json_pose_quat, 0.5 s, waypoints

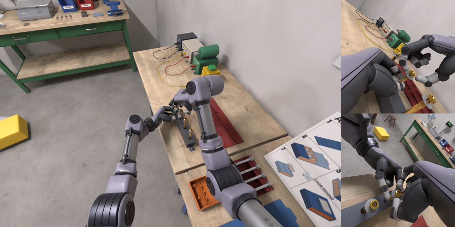R 660 -190 897, 0 -2 -100, 73 68 -1, 13, tips 15 26 108, 23 66 109, 5 43 74, -11 40 66, -27 38 59. L 660 -182 870, -24 -96 -16, -97 25 0, 5, tips 15 -38 124, 21 -57 125, 5 -58 125, -12 -43 56, -28 -41 51. Base. Head -16 52. Camera 233 -20 1457, 60 -17 -78, -27 -96 0
{"right": {"position": [0.660, -0.190, 0.897], "rotation": [0.005, 0.401, 0.916, -0.007], "gripper": 0.013, "thumb": [0.015, 0.026, 0.108], "index": [0.023, 0.066, 0.109], "middle": [0.005, 0.043, 0.074], "ring": [-0.011, 0.040, 0.066], "little": [-0.027, 0.038, 0.059]}, "left": {"position": [0.660, -0.182, 0.870], "rotation": [0.512, 0.468, -0.601, 0.398], "gripper": 0.005, "thumb": [0.015, -0.038, 0.124], "index": [0.021, -0.057, 0.125], "middle": [0.005, -0.058, 0.125], "ring": [-0.012, -0.043, 0.056], "little": [-0.028, -0.041, 0.051]}, "base": [0.000, 0.000, 0.000], "head": [-0.273, 0.902]}

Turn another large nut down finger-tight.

{"right": {"position": [0.662, -0.187, 0.899], "rotation": [0.002, 0.029, 1.000, 0.000], "gripper": 0.014, "thumb": [0.016, 0.027, 0.108], "index": [0.022, 0.067, 0.110], "ring": [-0.012, 0.040, 0.066]}, "left": {"position": [0.659, -0.183, 0.870], "rotation": [0.511, 0.466, -0.602, 0.399], "gripper": 0.000, "thumb": [0.017, -0.053, 0.118], "index": [0.020, -0.047, 0.121], "middle": [0.005, -0.051, 0.122], "ring": [-0.012, -0.042, 0.056], "little": [-0.027, -0.040, 0.051]}}
